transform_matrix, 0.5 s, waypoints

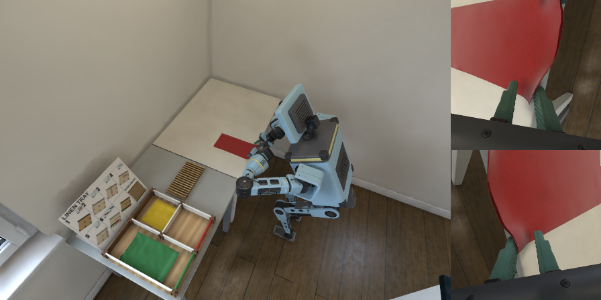R 458 -65 826, 60 13 -79, 80 1 60, 25. L 457 70 826, 56 -25 -79, -82 -1 -57, 25. Base. Camera 183 1139 2191, 26 -59 -77, -89 -45 4
right matrix: -0.090 0.798 0.596 0.458 0.991 0.015 0.130 -0.065 0.095 0.603 -0.792 0.826; gripper: 0.025
left matrix: -0.136 -0.820 0.555 0.457 -0.967 -0.011 -0.253 0.070 0.213 -0.572 -0.792 0.826; gripper: 0.025
base: 0.000 0.000 0.000

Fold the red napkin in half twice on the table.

right matrix: -0.089 0.797 0.597 0.457 0.991 0.013 0.130 -0.064 0.095 0.604 -0.792 0.823; gripper: 0.008
left matrix: -0.136 -0.820 0.556 0.457 -0.968 -0.010 -0.252 0.069 0.212 -0.573 -0.792 0.823; gripper: 0.007
